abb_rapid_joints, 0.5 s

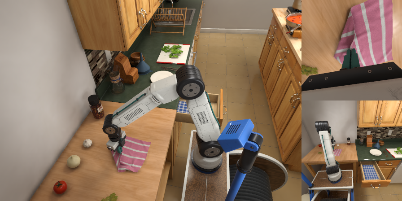R joints -15 12 115 0 53 28, 715 100 983, 0 0 -100, -21 -98 0, 2. Camera 305 666 1924, 24 -71 -66, -96 -26 -8
MoveAbsJ [-15.2,11.8,115.2,0.0,52.9,27.5], vmax, fine, tool0;
g_MoveTo 1.9;

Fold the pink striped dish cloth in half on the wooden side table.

MoveAbsJ [-7.9,10.4,116.9,0.0,52.9,2.9], vmax, fine, tool0;
g_MoveTo 0.0;
